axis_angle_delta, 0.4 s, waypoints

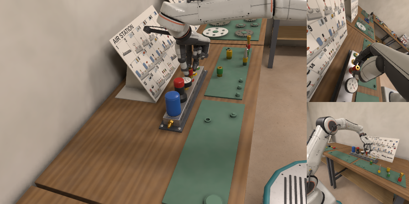R 666 -71 88, -1 0 -100, -15 -99 0, 23, tips 22 43 177, 34 87 179, 9 88 178, -14 61 80, -31 59 72. Base. Camera 396 801 598, 38 -72 -58, -92 -37 -13

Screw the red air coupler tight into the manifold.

position: -0.2 0.0 0.2; rotation: 0.00 -0.01 1.00 39.2; gripper: 2.9; thumb: -0.1 -0.1 0.0; index: 0.0 0.5 0.0; middle: 0.0 0.4 0.0; ring: 0.0 -0.4 1.1; little: 0.2 -0.5 0.8
base: 0.0 0.0 0.0
